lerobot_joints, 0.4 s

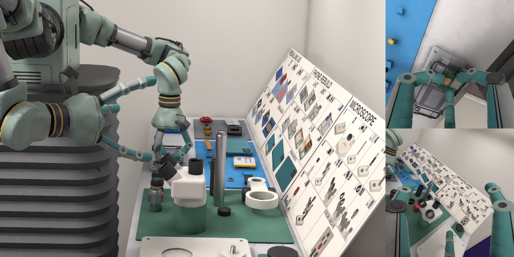R joints 11 121 -85 125 33 84 70, 284 -423 1029, 82 57 -7, 57 -82 3, 142, tips 0 -82 147, 71 41 147, -71 41 147. L joints 67 29 -90 126 -150 112 -63, 346 88 786, -1 0 -100, -52 -85 1, 26, tips 0 23 132, 16 -9 131, -19 -11 132. Torso joints 330. Base. Camera 348 -1605 1313, 4 97 -25, 100 -3 3
{"right_j1.pos": 11.5, "right_j2.pos": 121.1, "right_j3.pos": -84.7, "right_j4.pos": 124.9, "right_j5.pos": 33.2, "right_j6.pos": 84.0, "right_j7.pos": 70.0, "right_grip.pos": 100, "right_thumb_x.pos": 0.0, "right_thumb_y.pos": -81.8, "right_thumb_z.pos": 146.7, "right_index_x.pos": 70.7, "right_index_y.pos": 40.7, "right_index_z.pos": 146.7, "right_middle_x.pos": -70.7, "right_middle_y.pos": 40.7, "right_middle_z.pos": 146.7, "left_j1.pos": 66.8, "left_j2.pos": 29.4, "left_j3.pos": -90.1, "left_j4.pos": 125.7, "left_j5.pos": -149.6, "left_j6.pos": 112.4, "left_j7.pos": -62.5, "left_grip.pos": 18, "left_thumb_x.pos": 0.0, "left_thumb_y.pos": 22.5, "left_thumb_z.pos": 132.2, "left_index_x.pos": 15.8, "left_index_y.pos": -9.0, "left_index_z.pos": 131.4, "left_middle_x.pos": -19.0, "left_middle_y.pos": -10.7, "left_middle_z.pos": 132.3, "t1.pos": 330.5, "forward.pos": 0.0, "left.pos": 0.0, "turn_left.pos": 0.0}

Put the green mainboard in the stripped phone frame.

{"right_j1.pos": 11.5, "right_j2.pos": 121.1, "right_j3.pos": -84.6, "right_j4.pos": 124.9, "right_j5.pos": 33.2, "right_j6.pos": 84.0, "right_j7.pos": 70.0, "right_grip.pos": 100, "right_thumb_x.pos": 0.0, "right_thumb_y.pos": -81.8, "right_thumb_z.pos": 146.7, "right_index_x.pos": 70.7, "right_index_y.pos": 40.7, "right_index_z.pos": 146.8, "right_middle_x.pos": -70.7, "right_middle_y.pos": 40.7, "right_middle_z.pos": 146.8, "left_j1.pos": 66.6, "left_j2.pos": 29.1, "left_j3.pos": -90.5, "left_j4.pos": 125.1, "left_j5.pos": -149.9, "left_j6.pos": 112.1, "left_j7.pos": -62.5, "left_grip.pos": 8, "left_thumb_x.pos": 0.0, "left_thumb_y.pos": 19.4, "left_thumb_z.pos": 130.3, "left_index_x.pos": 14.7, "left_index_y.pos": -8.2, "left_index_z.pos": 130.5, "left_middle_x.pos": -14.0, "left_middle_y.pos": -5.7, "left_middle_z.pos": 129.2, "t1.pos": 330.4, "forward.pos": 0.0, "left.pos": 0.0, "turn_left.pos": 0.0}
